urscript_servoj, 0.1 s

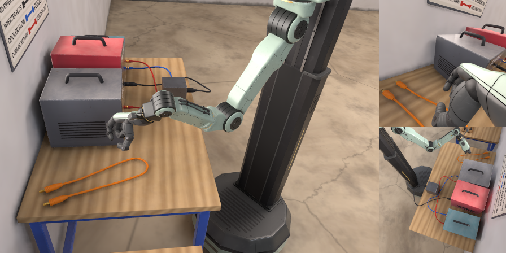R joints 8 27 97 -34 -94 81, 711 -203 957, 43 -1 -90, -4 -100 0, 19, tips 22 29 129, 23 83 130, 7 52 90, -13 48 80. Torso joints 626. Base. Camera 1153 559 1725, -58 -54 -61, -72 69 8
servoj([0.1452, 0.4745, 1.6907, -0.5946, -1.6345, 1.4111])
rq_move(213)
set_thumb([0.022, 0.029, 0.129])
set_index([0.023, 0.083, 0.130])
set_middle([0.007, 0.052, 0.090])
set_ring([-0.013, 0.048, 0.080])
set_torso([0.626])
set_base([0.000, 0.000, 0.0000])

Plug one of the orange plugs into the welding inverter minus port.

servoj([0.1963, 0.4438, 1.7425, -0.5913, -1.6489, 1.3942])
rq_move(212)
set_thumb([0.022, 0.029, 0.128])
set_middle([0.008, 0.052, 0.090])
set_base([0.014, 0.000, 0.0387])
